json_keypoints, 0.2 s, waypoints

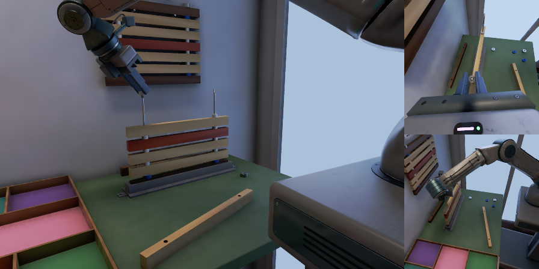R 613 273 285, 24 -62 -74, -93 -36 0, 16. Base. Camera -103 461 315, 87 -45 -21, -46 -89 -1
{"arm": {"points": [584.5, 347.5, 374.2, 630.1, 279.2, 284.8, 596.6, 266.2, 284.9]}, "base": [0.0, 0.0, 0.000]}

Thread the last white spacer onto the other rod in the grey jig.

{"arm": {"points": [585.3, 348.3, 356.1, 629.0, 279.3, 266.7, 599.2, 267.7, 266.7]}, "base": [0.1, 0.0, 0.000]}
